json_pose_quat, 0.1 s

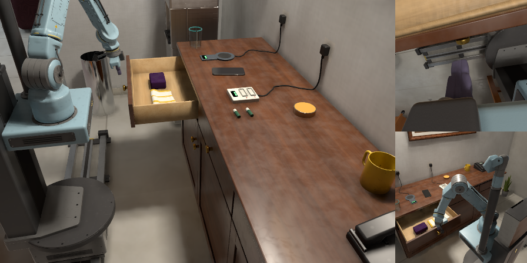R 307 337 133, 15 1 -99, -1 -100 -1, 0. Base. Camera 386 -1180 815, 16 80 -57, 98 -19 1
{"arm": {"position": [0.307, 0.337, 0.133], "rotation": [0.004, -0.997, 0.005, -0.075], "gripper": 0.000}, "base": [0.000, 0.000, 0.000]}

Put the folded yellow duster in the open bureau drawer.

{"arm": {"position": [0.276, 0.338, 0.101], "rotation": [0.003, -0.996, 0.004, -0.088]}}
